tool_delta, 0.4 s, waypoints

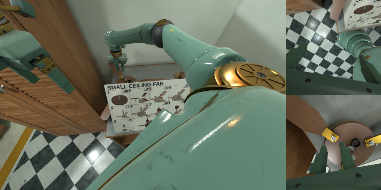R -160 452 544, -1 100 0, 99 1 -12, 27. L -248 187 173, 0 100 0, 96 0 -29, 110. Base. Head -46 54. Camera 1395, 0 81 58, 100 0 0

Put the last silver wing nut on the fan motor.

R500500500499499499500 L500500500 B493491500
